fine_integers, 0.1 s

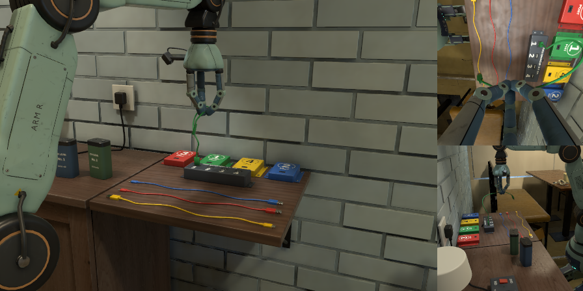R 433 -174 1010, 0 0 -100, 83 -56 0, 0, tips 0 -5 149, 4 4 149, -12 7 147. Base. Camera -418 -411 1159, 94 22 -26, 23 -97 1
43331,-17367,101010,-27686,-14776,16,9,0,-454,14851,446,436,14935,-1155,670,14724,0,0,0

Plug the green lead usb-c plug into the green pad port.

41317,-15862,99094,-28356,-13438,28,0,0,578,14301,-773,-460,14164,-299,149,14277,-3,1,0
